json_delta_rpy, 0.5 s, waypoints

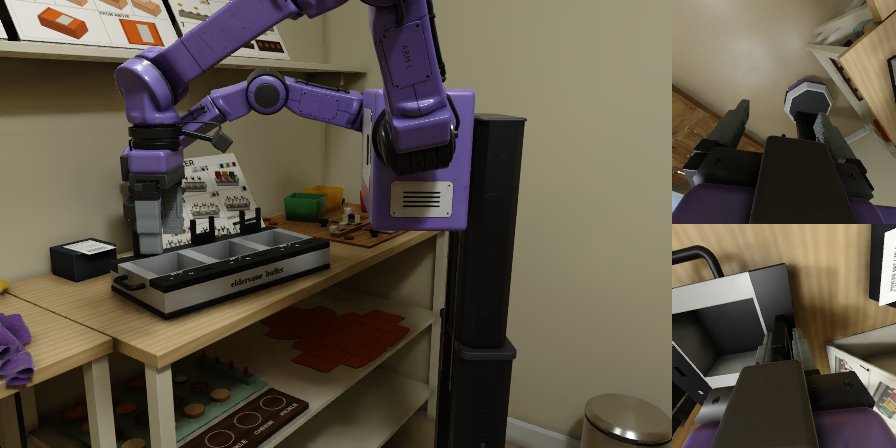R 640 -188 97, 0 0 -100, 71 -70 0, 26. L 441 340 270, 0 0 -100, 0 -100 0, 94. Base. Camera 209 1099 472, -2 -97 -24, -100 2 1

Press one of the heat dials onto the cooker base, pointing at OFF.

{"right": {"position": {"x": -1.5, "y": -1.8, "z": 57.5}, "grip": 0.32}, "left": {"position": {"x": 0.1, "y": -0.3, "z": 0.0}}}
